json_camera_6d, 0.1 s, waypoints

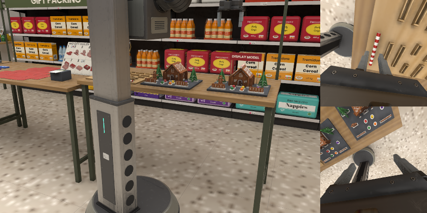R 366 -433 1476, 0 95 31, 76 20 -62, 110. L -241 -222 1925, 1 95 30, 42 -28 87, 28. Base. Camera 1285, 0 -95 -31
{"right": {"position": [0.366, -0.433, 1.476], "rotation": [0.647, -0.235, 0.726, 0.763, 0.196, -0.617], "gripper": 0.110}, "left": {"position": [-0.241, -0.222, 1.925], "rotation": [-0.909, -0.119, 0.400, 0.417, -0.278, 0.865], "gripper": 0.028}, "base": [0.000, 0.000, 0.000]}

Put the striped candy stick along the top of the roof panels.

{"right": {"position": [0.366, -0.433, 1.477], "rotation": [0.647, -0.234, 0.726, 0.763, 0.196, -0.617], "gripper": 0.110}, "left": {"position": [-0.241, -0.220, 1.925], "rotation": [-0.905, -0.131, 0.405, 0.426, -0.278, 0.861], "gripper": 0.028}, "base": [0.000, 0.000, 0.000]}
